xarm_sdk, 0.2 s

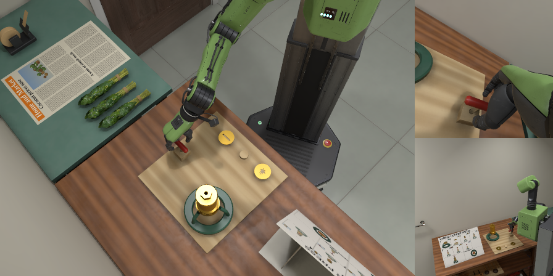R 448 -355 96, 0 0 -100, 77 -64 0, 28, tips 15 17 125, 15 76 125, 7 43 74, -10 40 66. Camera 912 -24 1271, -39 -19 -90, -36 93 -4
arm.set_servo_cartesian([448.2, -355.4, 95.7, 179.9, 0.1, 50.5])
arm.set_gripper_position(248)
arm.move_thumb(14.9, 16.5, 124.6)
arm.move_index(15.0, 75.9, 125.5)
arm.move_middle(6.6, 43.1, 74.4)
arm.move_ring(-9.9, 39.9, 65.6)

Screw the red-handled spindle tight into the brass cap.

arm.set_servo_cartesian([448.2, -355.3, 96.0, 179.9, 0.0, 50.5])
arm.set_gripper_position(199)
arm.move_thumb(15.4, 21.6, 124.1)
arm.move_index(15.5, 69.0, 125.0)
arm.move_middle(6.6, 43.1, 73.4)
arm.move_ring(-9.9, 40.1, 65.3)
